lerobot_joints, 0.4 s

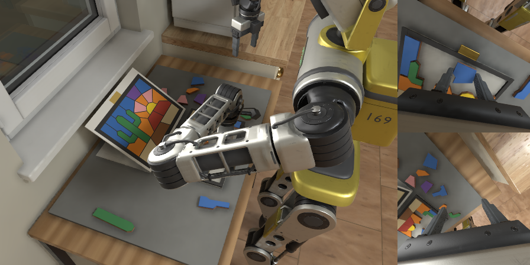R joints 63 87 -67 132 -93 88 -105, 300 -329 201, 0 0 -100, -50 -87 0, 81. L joints 65 16 -101 115 -119 84 -65, 267 4 54, -1 0 -100, -22 98 0, 49. Torso joints 473. Base. Camera 132 637 839, 22 -63 -75, -94 -33 0
{"right_j1.pos": 63.0, "right_j2.pos": 87.3, "right_j3.pos": -66.5, "right_j4.pos": 132.4, "right_j5.pos": -93.0, "right_j6.pos": 88.2, "right_j7.pos": -105.1, "right_grip.pos": 74, "left_j1.pos": 64.9, "left_j2.pos": 16.3, "left_j3.pos": -101.2, "left_j4.pos": 114.7, "left_j5.pos": -119.3, "left_j6.pos": 84.4, "left_j7.pos": -65.2, "left_grip.pos": 44, "t1.pos": 473.5, "forward.pos": 0.0, "left.pos": 0.0, "turn_left.pos": 0.0}

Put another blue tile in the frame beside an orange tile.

{"right_j1.pos": 63.0, "right_j2.pos": 87.3, "right_j3.pos": -66.5, "right_j4.pos": 132.4, "right_j5.pos": -93.0, "right_j6.pos": 88.2, "right_j7.pos": -105.0, "right_grip.pos": 74, "left_j1.pos": 64.4, "left_j2.pos": 16.5, "left_j3.pos": -101.8, "left_j4.pos": 114.0, "left_j5.pos": -120.0, "left_j6.pos": 83.7, "left_j7.pos": -65.7, "left_grip.pos": 42, "t1.pos": 473.5, "forward.pos": -0.1, "left.pos": 0.0, "turn_left.pos": 0.0}
